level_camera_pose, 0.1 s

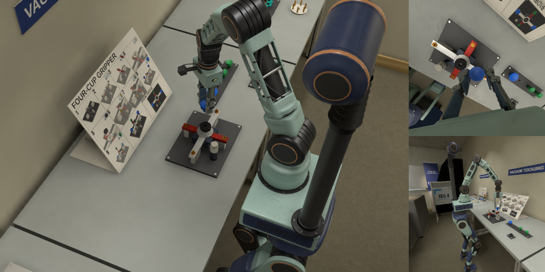R 50 1277 1236, 0 100 1, -46 -1 89, 38. Base. Camera 1424, 3 76 65, 100 -4 0
R513819559500600501454499589038 B500500500

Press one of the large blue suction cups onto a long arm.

R509818546501600500452500588026
